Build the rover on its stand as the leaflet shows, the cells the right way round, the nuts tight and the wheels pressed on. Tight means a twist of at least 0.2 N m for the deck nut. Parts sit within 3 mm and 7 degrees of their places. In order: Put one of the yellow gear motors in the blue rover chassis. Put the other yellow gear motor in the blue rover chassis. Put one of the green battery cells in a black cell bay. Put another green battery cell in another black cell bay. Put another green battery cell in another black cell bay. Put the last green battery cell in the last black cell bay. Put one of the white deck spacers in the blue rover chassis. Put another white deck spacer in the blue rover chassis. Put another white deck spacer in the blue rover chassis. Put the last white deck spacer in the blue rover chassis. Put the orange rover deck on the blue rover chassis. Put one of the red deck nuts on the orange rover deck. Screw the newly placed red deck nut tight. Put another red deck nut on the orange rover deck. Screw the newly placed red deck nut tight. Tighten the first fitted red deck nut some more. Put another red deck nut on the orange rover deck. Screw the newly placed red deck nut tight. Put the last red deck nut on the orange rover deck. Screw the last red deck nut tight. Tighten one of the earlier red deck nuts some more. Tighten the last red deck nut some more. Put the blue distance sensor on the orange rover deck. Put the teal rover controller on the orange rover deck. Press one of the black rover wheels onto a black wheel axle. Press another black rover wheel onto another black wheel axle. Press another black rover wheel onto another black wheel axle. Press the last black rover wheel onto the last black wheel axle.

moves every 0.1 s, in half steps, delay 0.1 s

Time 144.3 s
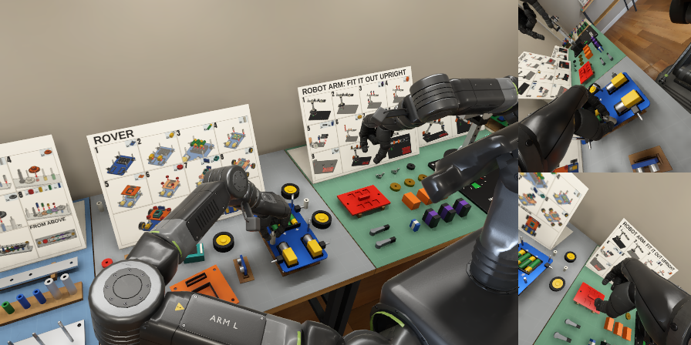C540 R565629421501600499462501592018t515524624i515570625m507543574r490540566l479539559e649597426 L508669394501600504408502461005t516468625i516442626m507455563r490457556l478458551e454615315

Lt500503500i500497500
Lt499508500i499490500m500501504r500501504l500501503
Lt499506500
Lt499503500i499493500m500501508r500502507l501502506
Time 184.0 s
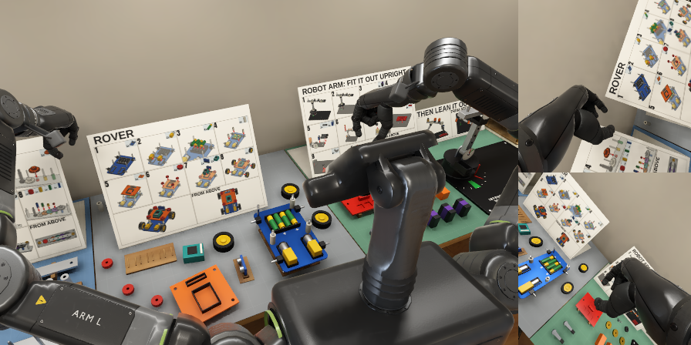C540 R559614416501600499435502576017t515524624i515569626m506544574r490540566l479540559e645602394 L387622418479595525468517407016t515475624i515431626m506456574r490460566l479461560e412607316

hold
L503498499
hold
hold
L501498503
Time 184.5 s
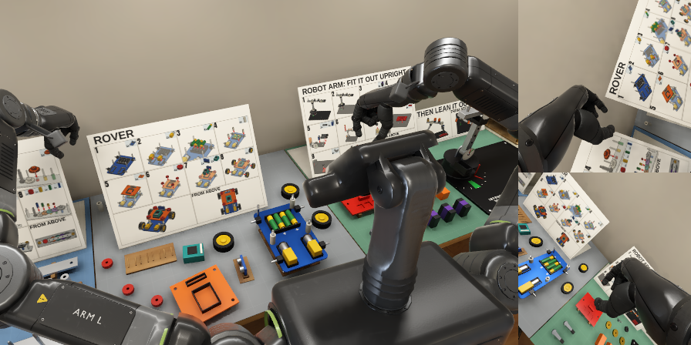C540 R559614416501600499435502576017t515524624i515569626m506544574r490540566l479540559e645602394 L387622418479595525468517407016t515475624i515431626m506456574r490460566l479461560e412607317

L500500506
L499504513
L497508518
L496510522497500501500
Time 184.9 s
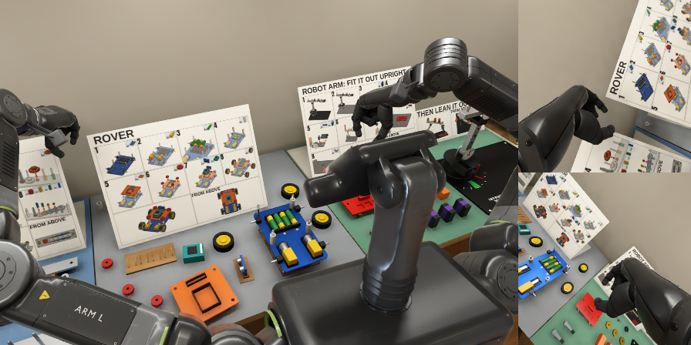C540 R559614416501600499435502576017t515524624i515569626m506544574r490540566l479540559e645602394 L387623420479595525468517407016t515475624i515431626m506456574r490460566l479461560e412607318

L493510523
L495510524
L495514524
L496514522
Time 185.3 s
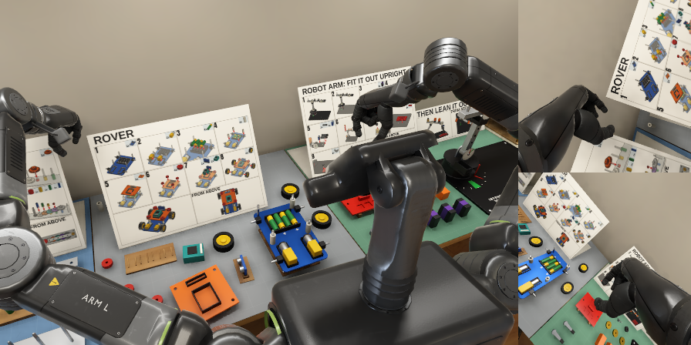C540 R559614416501600499435502576017t515524624i515569626m506544574r490540566l479540559e645602394 L385626425479595524468516407016t515475624i515431626m506456574r490460566l479461560e413607324

L496516522
L498516523
L498518521
L497518520501500503500
